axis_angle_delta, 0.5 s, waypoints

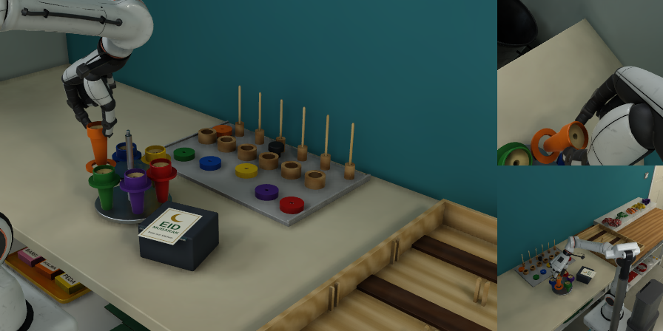R 451 175 187, 17 5 -98, -10 99 3, 22, tips 22 37 176, 22 97 178, 9 64 89, -14 61 79, -31 59 73. Base. Camera -351 -1011 779, 66 61 -44, 68 -73 0

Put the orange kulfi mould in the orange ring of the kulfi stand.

position: -0.2 0.0 -6.4; rotation: 0.37 -0.89 -0.25 0.1; gripper: 0.7; thumb: 0.1 1.5 -0.4; index: 0.2 -1.4 -0.4; middle: 0.0 0.0 0.0; ring: 0.0 0.0 0.0; little: 0.1 0.0 0.1
base: 0.0 0.0 0.0
